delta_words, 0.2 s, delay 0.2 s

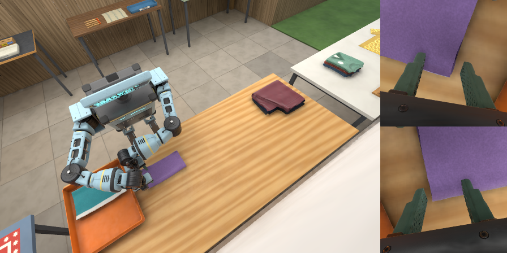R -341 1031 304, 1 98 18, 85 -11 52, 47. L -389 1036 386, 13 99 -1, -85 11 -52, 48. Base. Camera 1874, -7 82 56, 100 8 0

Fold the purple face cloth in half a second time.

R left 1 down 20 L right 1 down 17
